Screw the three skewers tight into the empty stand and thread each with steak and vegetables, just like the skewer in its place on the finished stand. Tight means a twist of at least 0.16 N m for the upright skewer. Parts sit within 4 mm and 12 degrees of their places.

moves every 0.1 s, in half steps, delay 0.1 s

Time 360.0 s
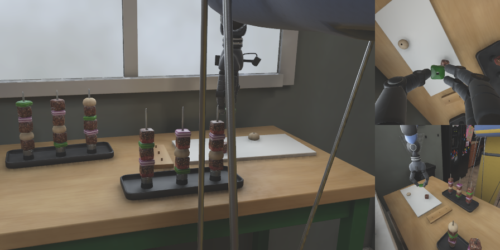C515 R532562547498600501460500408029t500474676i515526678m485526678e625424519

R473438401498548498500
R471438402498550498500
R471446400498550498500
R470456396496552499500e490498502
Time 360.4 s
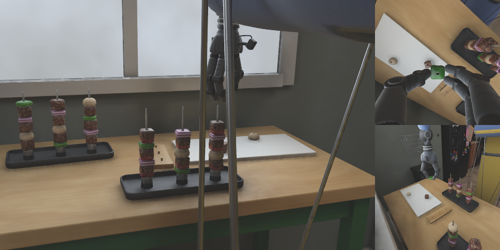C515 R526549526499600501429500429029t500474676i515526678m485526678e626422519

R470466394496552501500e474486503
R474480403498546498500e465476507
R476488417498540498500e464490505
R484496438498530498500e478508502
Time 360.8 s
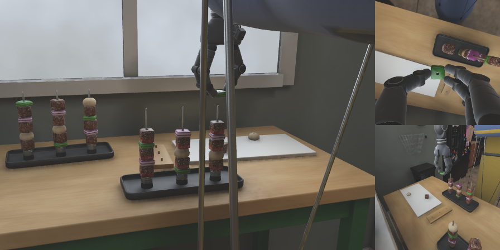C515 R521544506499600501409500458029t500474676i515526678m485526678e620419520

R488494459498520500500e490504500
R493502473498512500500
R493496483498508500500
R496498489
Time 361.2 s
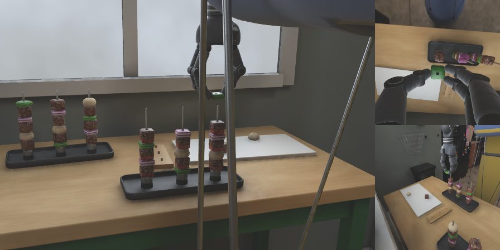C515 R519544500499600500405499469029t500474676i515526678m485526678e617419521

R497496493500502500500
hold
hold
R499498496
hold
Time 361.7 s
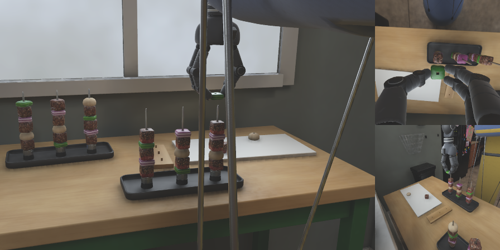C515 R519544499499600500405499470029t500474676i515526678m485526678e617420521

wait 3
R500498488
R502500479
R506502477
R506504478
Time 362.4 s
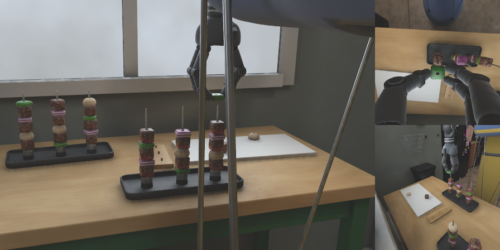C515 R519544497499600500405499470029t500474676i515526678m485526678e617420520

R503506483
R500508490
R499510496
R499512496
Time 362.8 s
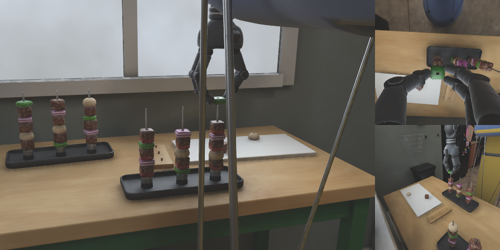C515 R520546494499600500405499470029t500474676i515526678m485526678e617422520

R499516496
R499520496
R500528498
R500534498t500506499i500495499m500495499e496520499
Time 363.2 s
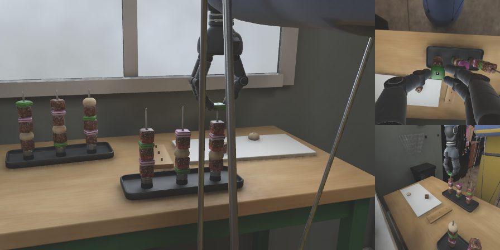C515 R520551494499600500405499470029t500474676i515526678m485526678e616426520

R500530498t500502500i500498500m500498500
R498518498t500499500i500501500m500501500
R500506498t500498500i500502500m500502500
Rt500497500i500504500m500504500
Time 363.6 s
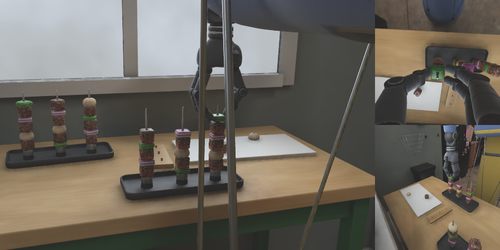C515 R520557494499600500405499470031t500473677i515527678m485527678e616428520

Rt500496500i500505500m500505500
Rt500495500
hold
R498496498
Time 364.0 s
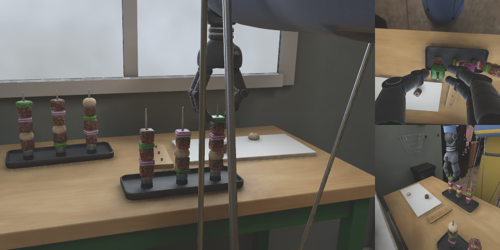C515 R520557494499600500405499470041t500468677i515531678m485531678e616428520

R494490509
R490484524
R489476551500506500500
R491474573502514500500t500501500i500499500m500499500
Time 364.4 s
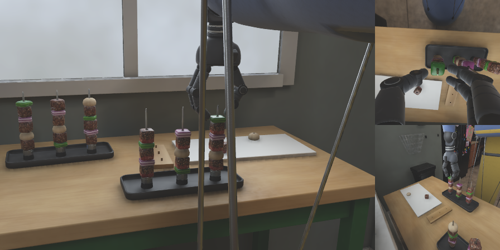C515 R519555499499600500404499470043t500467677i515532678m485532678e616426520

R504490589500528500500m500498500e520494498
R518514594500542500500m500499500e528506497
R524538595502546500500t500504499i500497499m500497499e524524496
R525558589502544500500t500501500i500499500m500499500e517538495
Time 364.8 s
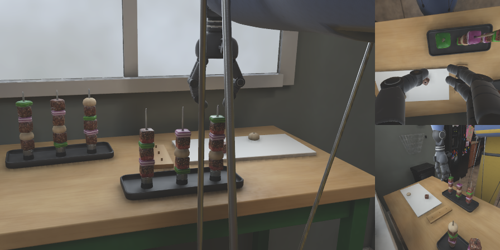C515 R521555519499600500400499495041t500467677i515531678m485531678e620427520

R524566585502544500500t500504499i500497499m500497499
R522564583502544500500t500501500i500499500m500499500
R520562572502538502500
R515558556504528501500
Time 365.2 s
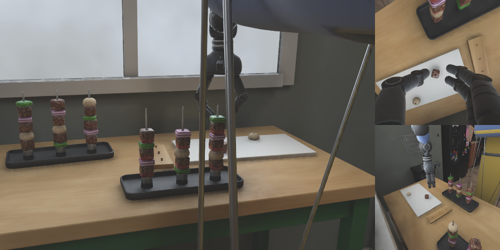C515 R527572540500600499405500530036t500470676i515529678m485529678e621437519

R511550535504518501500
R505538515502508500500e489524496
R503526504502502500500e489516498
R499518496e495514497
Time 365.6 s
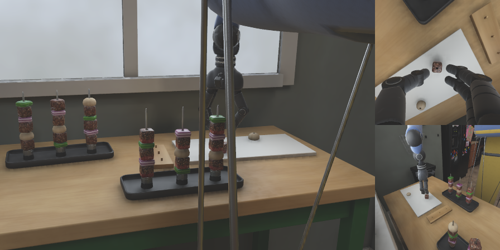C515 R528580546500600500407500538036t500470677i515529678m485529678e619442518

R501512496e498512498
R500504498
hold
hold
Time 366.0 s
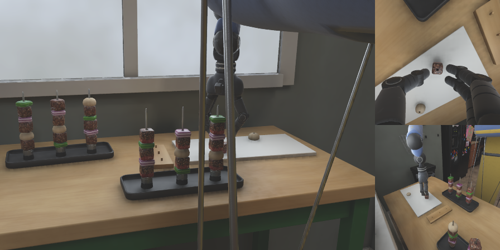C515 R529583546500600501407500538036t500470677i515529678m485529678e619443518

R499508496500506500500
R502520498500512500500
R500530498
R498534500
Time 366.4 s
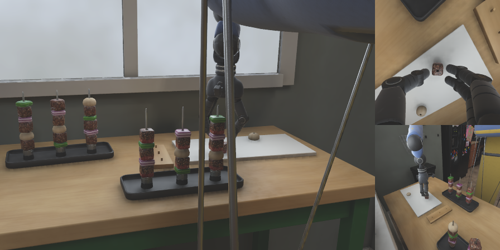C515 R529586546500600500410500543036t500470677i515529678m485529678e618446517

R498528500
R500516498
R501508496
R499504496t500504500i500497500m500496500
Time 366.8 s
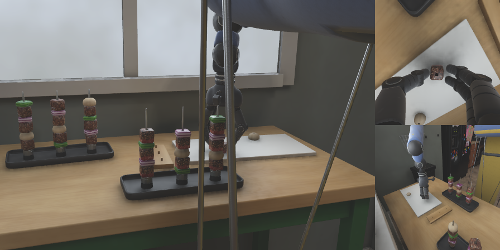C515 R529592546500600500410500543036t500470677i515529678m485529678e617450516

R500502498t500505500i500496500m500495500
Rt500505500i500496500
R500498498t500505500i500496500m500495500
Rt500499500i500496500m500501500
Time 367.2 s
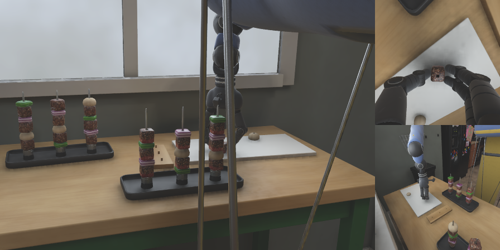C515 R529593546500600500410500543028t500474677i515526678m485525678e617450516

Rt500502500i500499500m500499500
Rt500505498i500498499m500497499
Rt500509497i500496498m500494498
Ri500495498m500494498
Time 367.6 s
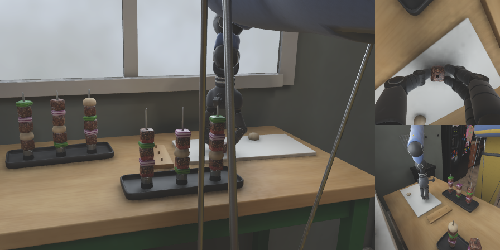C515 R529593546500600500410500543027t500475677i515525678m485525678e617450516

R500498498m500493498
hold
R500498498i500495499
Rm500494499
hold
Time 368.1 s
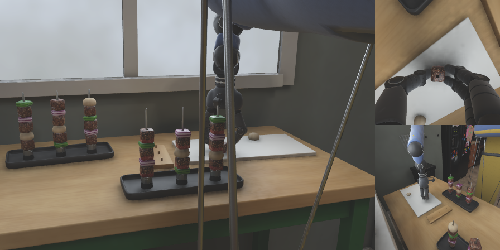C515 R529593546500600501410499543026t500476676i515525678m485524678e617450516

hold
R500496498
R500490498
R499476496e502488502
R497460493e503474506
R488438480500494500500
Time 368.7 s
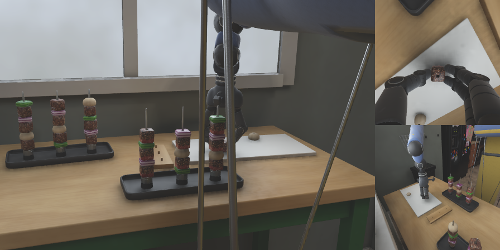C515 R529590546500600501410499543026t500476676i515525678m485525678e618447517

R479422461500486500500
R467416441500478500500
R456416427500472498500
R452418419500470498500e473458509
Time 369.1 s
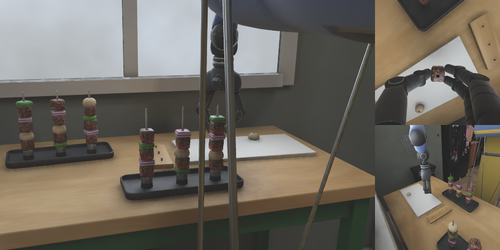C515 R524574537499600501405498531026t500476676i515525678m485524678e619438519

R453418421498468498500e471452509
R452420419498468498500e467454508
R450420418498468498500
R448422416498468498500
